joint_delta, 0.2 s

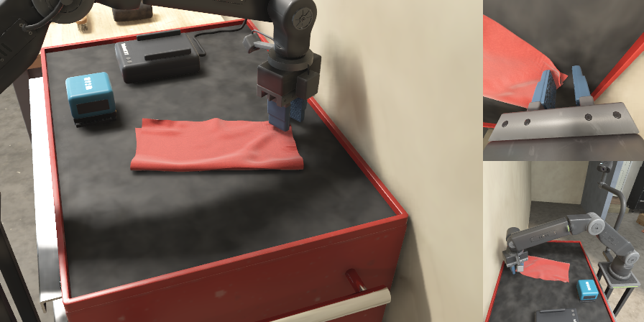R joints -7 49 60 0 72 69, 573 23 982, 0 0 -100, 88 47 0, 28. Camera 266 -672 1493, 24 74 -63, 95 -31 -1

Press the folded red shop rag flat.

R494535439500526506500
